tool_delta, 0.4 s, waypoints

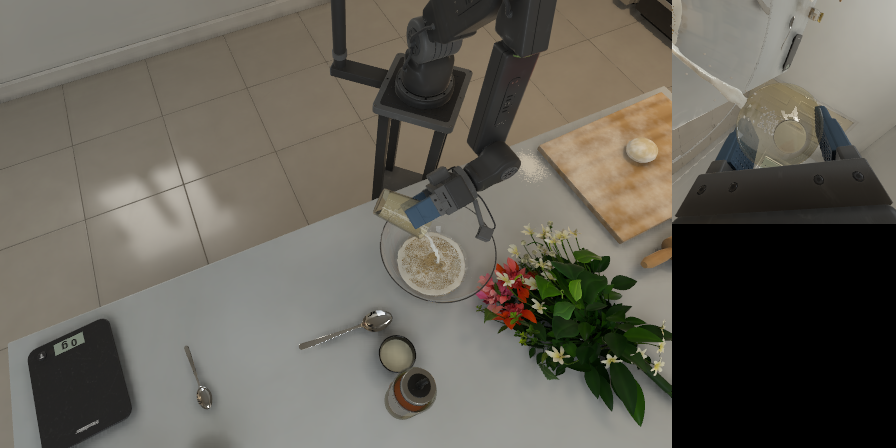R 121 711 388, -86 32 -39, -2 -79 -61, 67. Camera 900, -3 89 46, 100 3 0

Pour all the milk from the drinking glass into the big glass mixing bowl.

R499507498488496488491
